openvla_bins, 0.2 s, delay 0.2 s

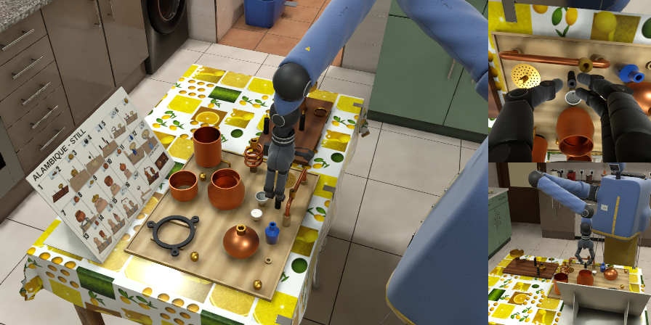R 101 73 1354, 0 74 67, -35 63 -70, 23, tips 0 -23 176, 15 22 178, -15 22 178. Base. Camera 1046, 0 -74 -67

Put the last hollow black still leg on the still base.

128 131 130 128 128 128 38 128 128 128 128 128 128 128 128 128 128 128 128
